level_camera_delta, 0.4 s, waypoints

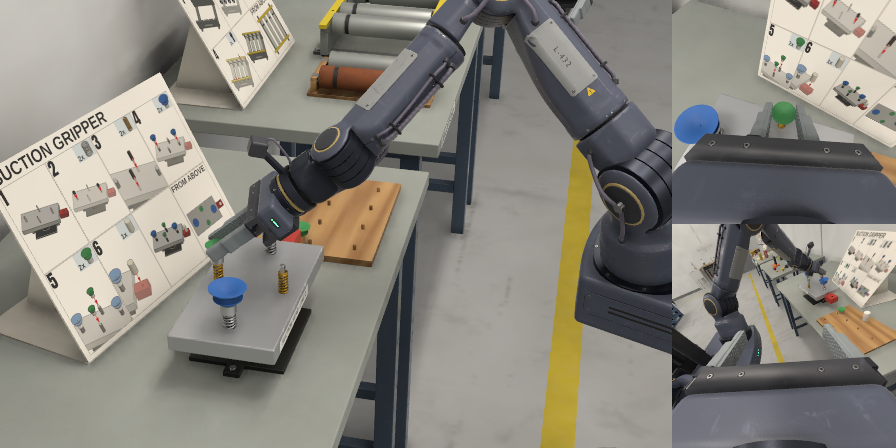R 352 631 1831, -43 27 -86, -85 20 49, 110. L -160 803 1363, -79 62 -2, -2 1 100, 32. Camera 951, 0 49 87, 100 -1 0

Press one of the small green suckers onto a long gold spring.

R500500500500500500500 L503503501501500499486
